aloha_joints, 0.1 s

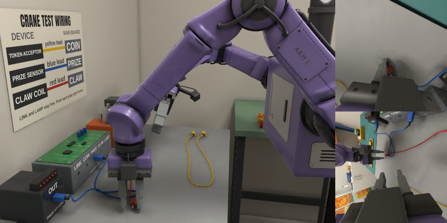R joints 114 52 68 120 -51 -38 54, 464 -14 139, 18 75 -64, 24 -66 -71, 32. L joints 144 2 8 103 4 -49 118, 504 206 28, 0 0 -100, 100 6 0, 26. Torso joints 681. Base. Camera 378 843 433, 6 -96 -28, -100 -7 0
[2.520, 0.031, 0.132, 1.798, 0.070, -0.857, 2.064, 0.28, 1.995, 0.900, 1.194, 2.092, -0.891, -0.658, 0.950, 0.34, 0.681, 0.000, 0.000, 0.000]

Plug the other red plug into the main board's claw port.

[2.493, 0.026, 0.127, 1.802, 0.057, -0.816, 2.049, 0.28, 1.996, 0.902, 1.194, 2.094, -0.892, -0.658, 0.950, 0.35, 0.681, 0.000, 0.000, 0.000]
